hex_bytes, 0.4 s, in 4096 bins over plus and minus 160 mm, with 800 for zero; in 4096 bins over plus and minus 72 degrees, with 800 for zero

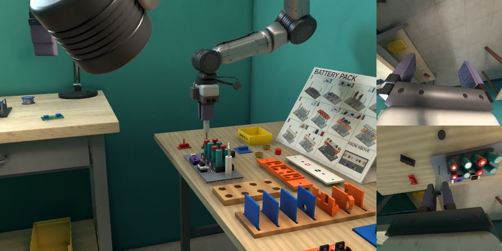R 52 297 1198, 0 100 0, 30 0 -95, 17. L -229 45 714, 0 100 0, -23 0 -97, 94. Base. Camera 439, 0 26 96, 100 1 0

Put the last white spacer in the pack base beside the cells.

800801A87800800800E79800800800800800800000800800800
